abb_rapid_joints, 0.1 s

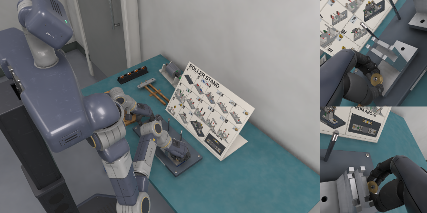R joints 85 24 -122 107 -17 -87 80, 399 -201 57, 1 0 -100, 78 -63 1, 18, tips 15 33 123, 24 65 125, 5 66 125, -10 43 56, -22 42 51. L joints 31 -12 -47 105 -4 -60 -9, 397 54 52, 1 1 -100, -92 39 0, 18, tips 19 -33 123, 25 -68 126, 5 -64 125, -10 -42 56, -22 -41 51. Torso joints 735. Base. Camera -109 -733 1130, 42 56 -71, 79 -61 0
T_ROB_R: MoveAbsJ [84.8,23.7,-122.1,107.2,-16.8,-86.6,79.6], vmax, fine, tool0;
T_ROB_R: g_MoveTo 17.9;
T_ROB_R: Set_thumb [14.7,32.8,123.4];
T_ROB_R: Set_index [23.9,65.2,125.3];
T_ROB_R: Set_middle [4.5,66.3,125.1];
T_ROB_R: Set_ring [-9.7,42.6,56.0];
T_ROB_R: Set_little [-22.0,41.7,50.8];
T_ROB_L: MoveAbsJ [30.9,-12.2,-47.4,105.1,-4.0,-59.6,-9.2], vmax, fine, tool0;
T_ROB_L: g_MoveTo 17.9;
T_ROB_L: Set_thumb [18.5,-33.0,123.3];
T_ROB_L: Set_index [24.7,-68.1,126.2];
T_ROB_L: Set_middle [5.0,-63.7,125.4];
T_ROB_L: Set_ring [-9.8,-41.6,56.3];
T_ROB_L: Set_little [-21.8,-41.5,51.1];
Set_torso [735.4];
Set_base [0.0,0.0,0.0];

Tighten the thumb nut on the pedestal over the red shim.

T_ROB_R: MoveAbsJ [82.3,15.9,-116.3,104.5,-22.5,-93.3,83.1], vmax, fine, tool0;
T_ROB_R: g_MoveTo 2.7;
T_ROB_R: Set_thumb [18.7,58.1,113.3];
T_ROB_R: Set_index [21.0,47.4,119.3];
T_ROB_R: Set_middle [5.1,49.3,117.5];
T_ROB_R: Set_ring [-9.8,43.1,55.8];
T_ROB_R: Set_little [-21.7,41.8,50.6];
T_ROB_L: MoveAbsJ [29.3,-10.1,-42.9,104.7,7.6,-62.6,-25.3], vmax, fine, tool0;
T_ROB_L: g_MoveTo 0.6;
T_ROB_L: Set_thumb [11.5,-53.0,115.3];
T_ROB_L: Set_index [21.7,-48.8,120.1];
T_ROB_L: Set_middle [6.2,-51.6,120.1];
T_ROB_L: Set_ring [-9.8,-43.4,55.5];
T_ROB_L: Set_little [-21.5,-41.6,51.0];
